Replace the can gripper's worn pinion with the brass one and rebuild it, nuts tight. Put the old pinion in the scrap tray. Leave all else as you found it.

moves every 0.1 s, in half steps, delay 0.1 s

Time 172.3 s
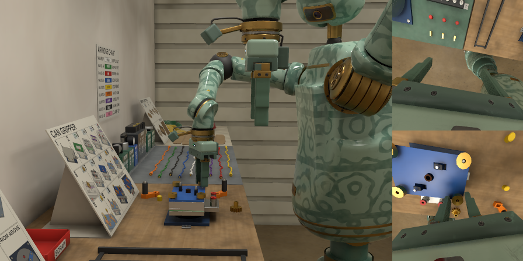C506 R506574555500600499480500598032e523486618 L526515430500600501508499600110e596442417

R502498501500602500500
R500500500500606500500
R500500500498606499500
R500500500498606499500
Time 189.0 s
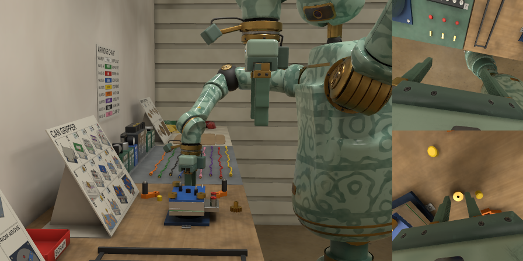C506 R498585581500600500531500595033e531494634 L526515431500600501508499600110e596442417

R492428457500534500500
R487452432500536500500
R484466416500538500500
R485470412498538499500
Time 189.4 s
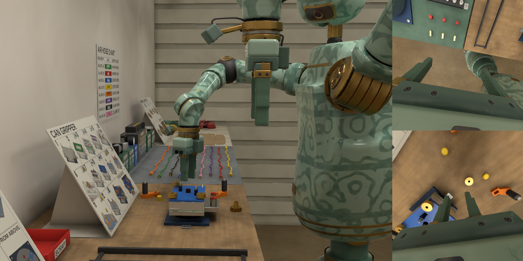C506 R495573568500600500556500583033e526488626 L526515431500600501508499600110e596442417

R485472412498536499500
R484472413500536500500
R485470412500538500500
R484470411499538502500
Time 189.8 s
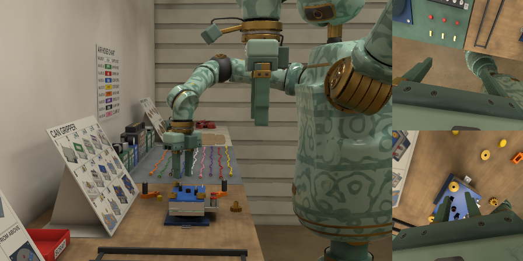C506 R491566548500600501577499564033e520488610 L526515431500600501508499600110e596442417

R484472413497536500500
R484474416497536500500
R485490425499536502500
R490512437499534502500
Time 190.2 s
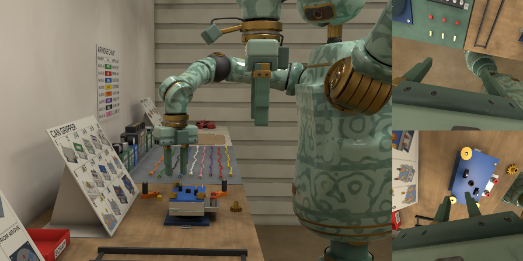C506 R487562530500600500592500539033e517488593 L526515431500600501508499600110e596442417

R494542464500530500500
R496562489500522500500
R499556502499512502500
R500536503499512502500
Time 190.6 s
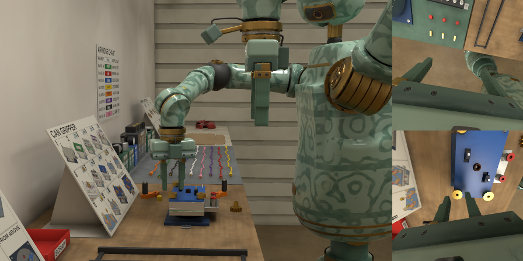C506 R486572525500600500597499523033e516496587 L526515431500600501508499600110e596442417

R502518501499544502500
R500506500499580502500
R500500500500598500500
R502498501500602500500
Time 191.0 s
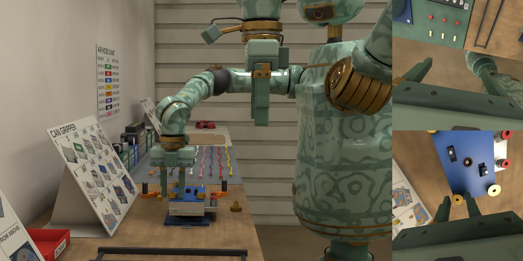C506 R486575525500600500596500472033e516498587 L526515430500600501508499600110e596442417

R503498500498604499500
R501498498498602499500
R500498500500602500500
R502500501500602500500
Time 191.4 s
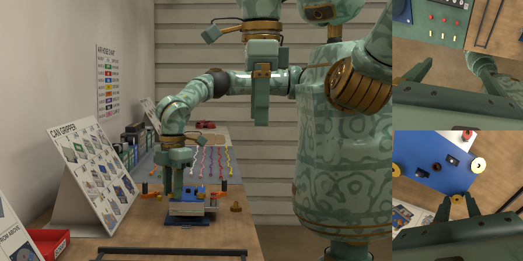C506 R486574525500600500548500412033e516501588 L526515431500600501508499600110e596442417

R501500498500602500500
R500500500500602500500
R500500500498602499500
R500498500498602499500e500522506
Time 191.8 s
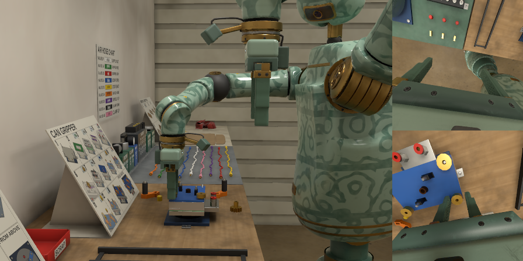C506 R486575525500600499472500404033e516504589 L526515430500600501508499600110e596442417

R502498501500604500500
R502500501500596500500
R500500500500558500500
R501500498500520500500
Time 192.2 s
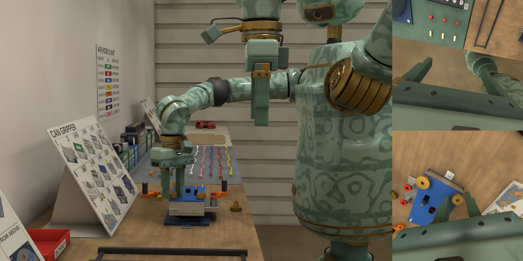C506 R486574525500600500420499440033e516507590 L526515430500600501508499600110e596442417

hold
hold
hold
R500500503
R500502503500500500467
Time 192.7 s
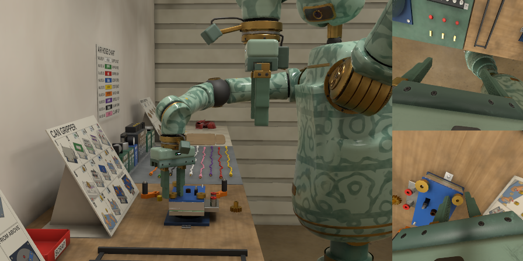C506 R486574525500600500419499441033e516507590 L526515430500600501508499600110e596442417

hold
hold
hold
R500500500500492500500
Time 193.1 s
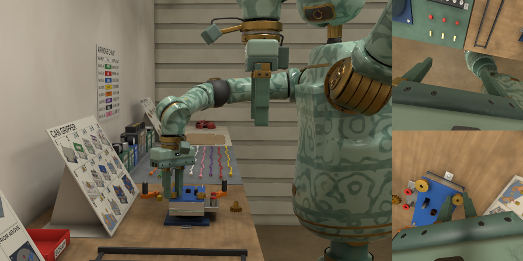C506 R486575525500600500419500441024e516507590 L526515430500600501508499600110e596442417

R500500500500454500500
R500498500500414500500
R500498500502396501500
R500498500502392501500
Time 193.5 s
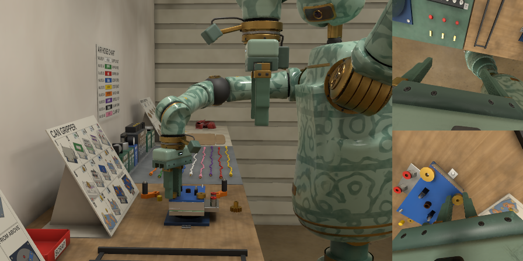C506 R486575525500600500461500408024e516505589 L526515431500600501508499600110e596442417

R500498500502392501500
R498498499502394501500
R498498499502392501500
R498498499500392503500
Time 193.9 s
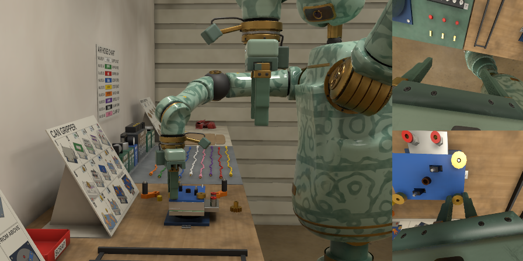C506 R486575525501600500541500409024e516501588 L526515431500600501508499600110e596442417

R498498499500392503500
R498498499500392503500
R498498499500392503500
R501500498500392503500
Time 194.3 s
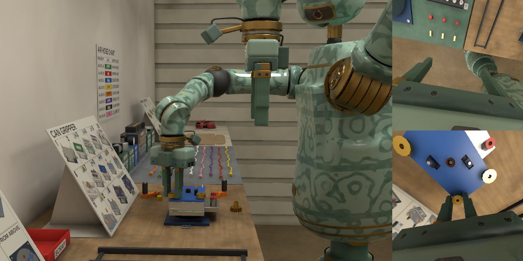C506 R486575525501600500595499468024e516498588 L526515431500600501508499600110e596442417

R501500498500392503500
R501500498502392501500
R501500498502392501500
R501500498500392503500
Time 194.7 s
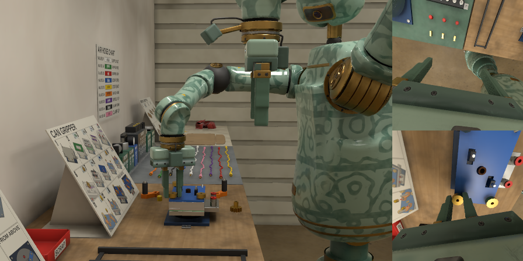C506 R486575525500600500588500548024e516496587 L526515431500600501508499600110e596442417

R501500498499392502500
R501500498500392500500
R503500500500392500500
R503500500502394501500
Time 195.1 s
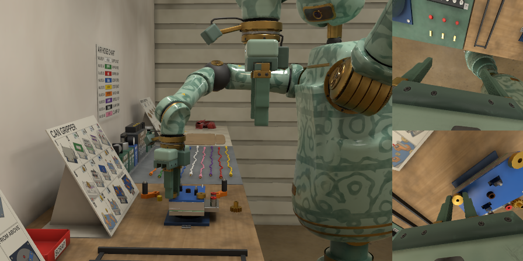C506 R486575525500600500525500597024e516494586 L526515431500600501508499600110e596442417

R503500500502394501500
R503500500502400501514
R503500500500438500508
hold
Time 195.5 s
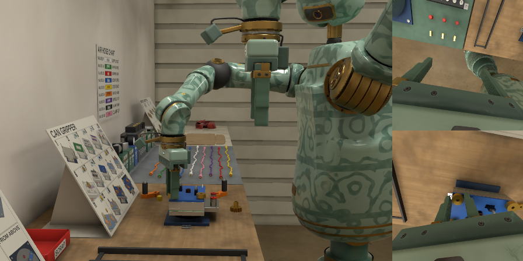C506 R486575525500600499459501591032e516493586 L526515430500600501508499600110e596442417

R500498500502498501500
R500498500502508501500
R502500501500544500500
R500500503498584499500
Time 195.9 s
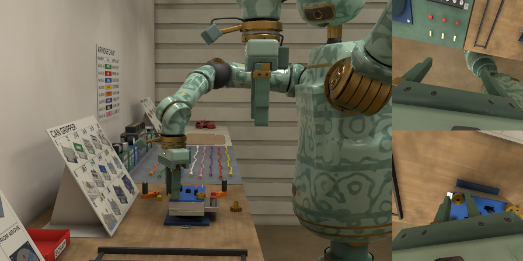C506 R486575525500600500471500596032e516493585 L526515430500600501508499600110e596442417

R499498502498604499500
R500498500498608499500e499512504
R501500498500606500500
R502500501500606500500
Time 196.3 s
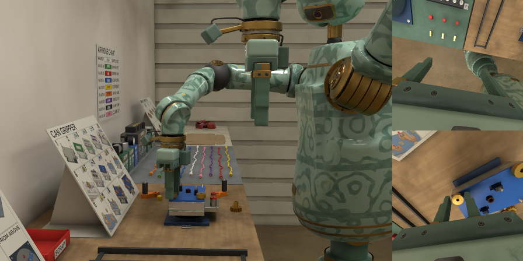C506 R486575525500600500549500587032e516495586 L526515431500600501508499600110e596442417

R502498501498606499500
R502498501498606499500
R500500500500606500500
R500500500500606500500
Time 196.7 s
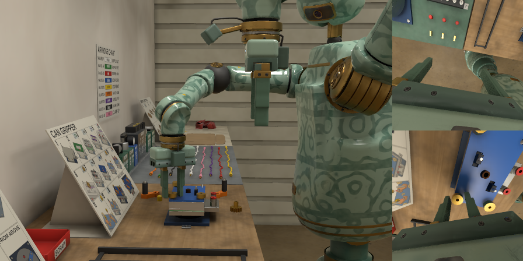C506 R486575525500600500597500525032e516496587 L526515431500600501508499600110e596442417

R501500498498606499500
R500498500500606500500
R502498501500606500500
R501500498499604502500e499518507
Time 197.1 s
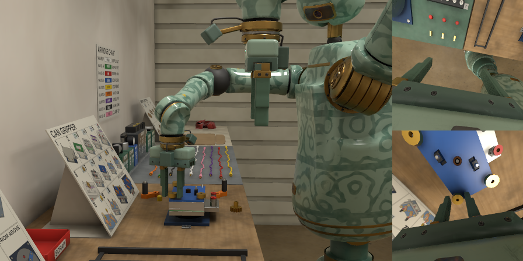C506 R486575525500600500585500447032e516498587 L526515431500600501508499600110e596442417

R501500498500606500500
R500500500498606499500
R500500500498606499500
R503498500500606500500
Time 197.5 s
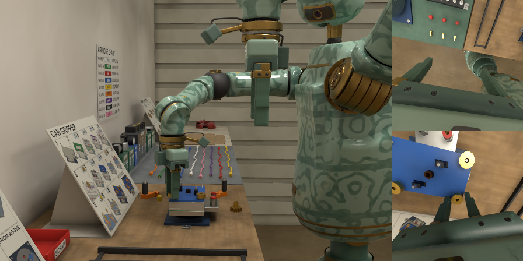C506 R486575525500600499520499402032e516502589 L526515430500600501508499600110e596442417

R503498500500606500500
R500500500500606500500
R500500500500606500500
R500500500500606500500
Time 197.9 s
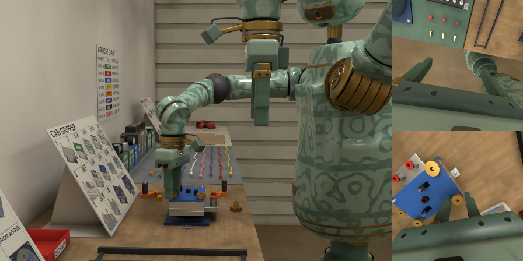C506 R486575525500600500442500418032e516505589 L526515430500600501508499600110e596442417

R502500501498606499500
R502500501498606499500
R500500500500606500500
R500500500500606500500
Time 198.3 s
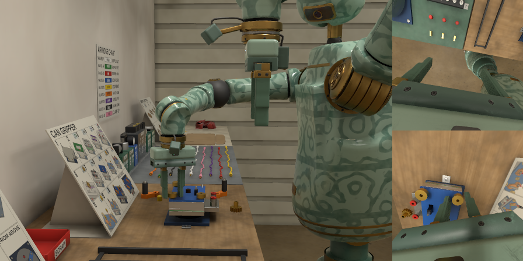C506 R486575525500600500401500486032e516509590 L526515431500600501508499600110e596442417

R503500500498604499500
R502500501498598499500
R502500501501562498500
hold
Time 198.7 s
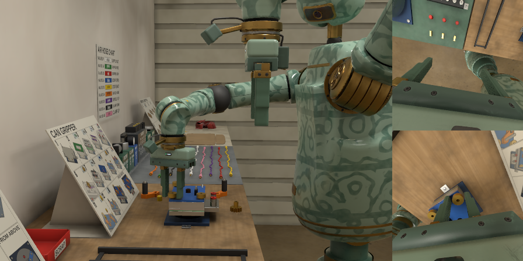C506 R486575525500600500413500550032e517513590 L526515431500600501508499600110e596442417

R500500500500502500500
R500500500499500502468
hold
R500498500500498500500
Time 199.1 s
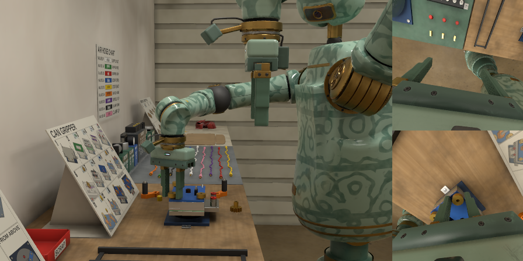C506 R486575525500600500414500551023e517513590 L526515431500600501508499600110e596442417

hold
hold
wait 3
R503498500500456500500
R501498498500410500500
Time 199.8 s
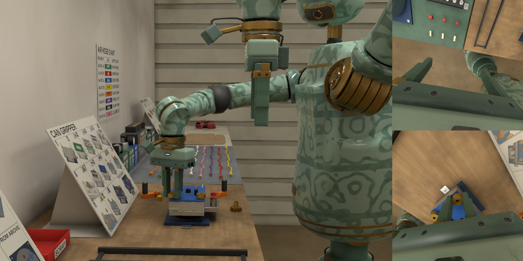C506 R486575525500600500411500546023e517512590 L526515431500600501508499600110e596442417

R501498498500396500500
R501498498502394501500
R501498498502394501500
R501498498502394501500
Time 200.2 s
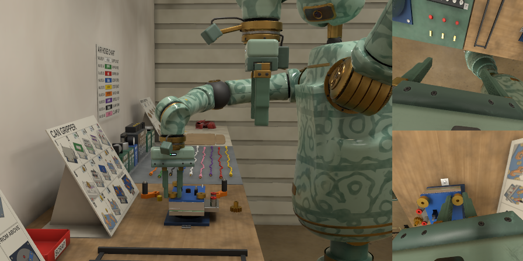C506 R486575525500600500405500469023e516507589 L526515431500600501508499600110e596442417

R501498498500394500500
R501498498500394500500
R501498498499394502500
R501498498499394502500
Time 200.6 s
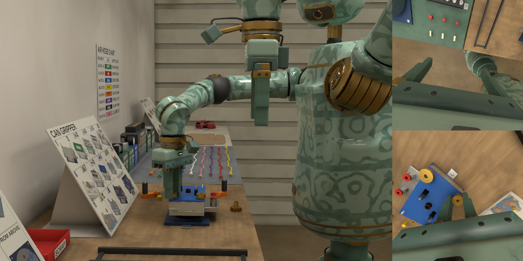C506 R486575525500600500457500410023e516503589 L526515431500600501508499600110e596442417

R501498498500394503500
R501498498500394503500e498494496
R501498498500394500500
R501498498500394500500
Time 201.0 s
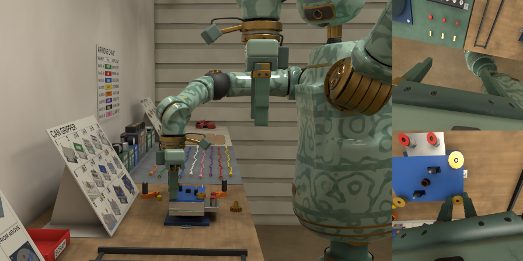C506 R486575525500600500535500406023e516501588 L526515431500600501508499600110e596442417

R501498498500394500500
R501498498502394501500
R501498498500394503500
R501498498500394500500
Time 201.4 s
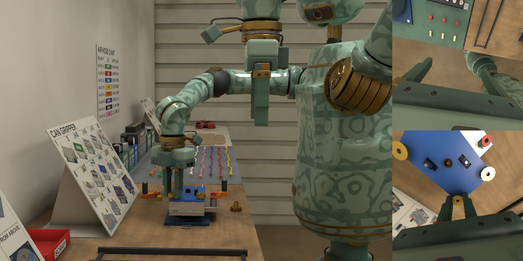C506 R486575525500600500592500461023e516498588 L526515431500600501508499600110e596442417

R501498498500392500500
R501498498500394500500
R501498498500394500500
R501498498499394502500
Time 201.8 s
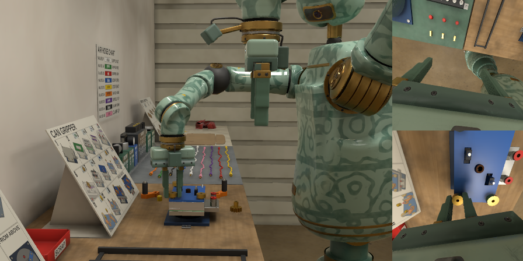C506 R486575525500600500592500540023e516496587 L526515431500600501508499600110e596442417

R501498498500394503500
R501498498502394501500
R501496498500394500500
R501498498500394500500
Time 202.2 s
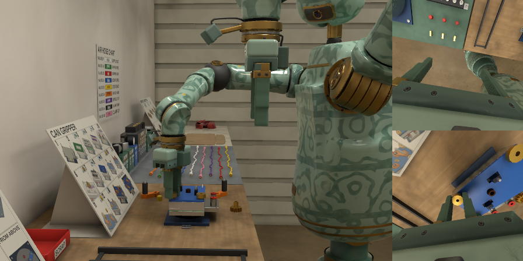C506 R486575525500600500534500594023e516494586 L526515431500600501508499600110e596442417

R501496498502394501500
R501496498502400501514
R501498498500440500509
R502498501500480500500
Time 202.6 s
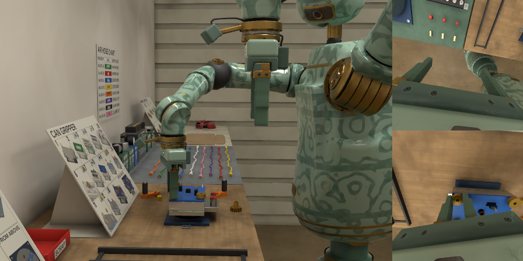C506 R486575525500600500461500592037e516493585 L526515431500600501508499600110e596442417

hold
R499500502500508500500
R500500500500546500500
R500498500500586500500
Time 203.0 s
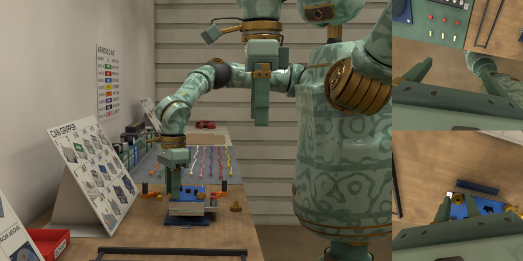C506 R486575525500600500464500593032e516493585 L526515431500600501508499600110e596442417

R502498501500602500500
R502500501498606499500
R502500501498606499500
R500498500500606500500
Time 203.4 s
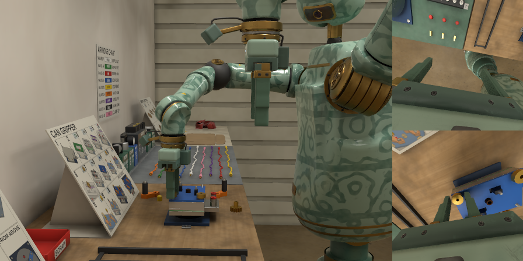C506 R486575525500600500540500592032e516494586 L526515431500600501508499600110e596442417

R501500498500606500500e501512508
R503500500497606500500
R502498501498606499500
R500498500500606500500
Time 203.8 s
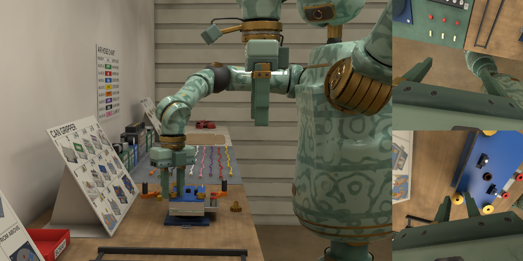C506 R486574525500600500594500535032e516496587 L526515430500600501508499600110e596442417

R501500498500606500500
R501500498500606500500
R500498500500606500500
R500498500498604499500
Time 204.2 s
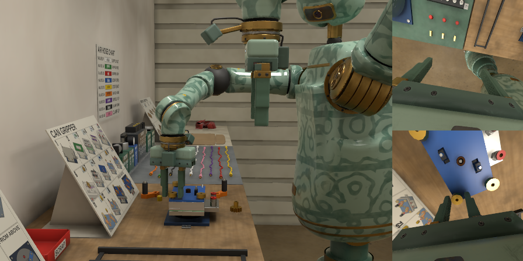C506 R486574525500600500590500456032e516498587 L526515430500600501508499600110e596442417

R502500501498606499500
R502500501500606500500
R501500498500606500500
R501500498500606500500
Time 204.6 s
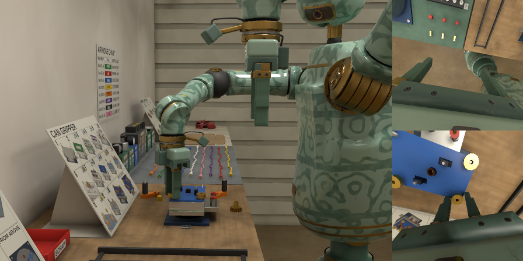C506 R486574525500600500530500404032e516501588 L526515431500600501508499600110e596442417

R500498500500606500500e500520503
R500498500500606500500
R500500500500606500500
R500500500500606500500
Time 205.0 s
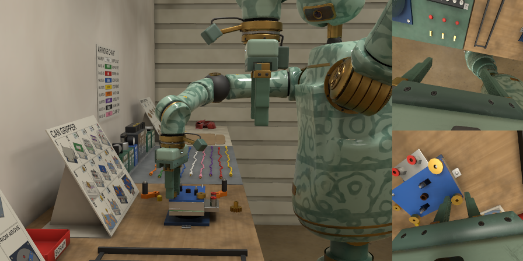C506 R486574525500600500451500413032e516505589 L526515431500600501508499600110e596442417

R502500501498604499500
R502498501498606499500
R502500501500606500500
R500500500500606500500
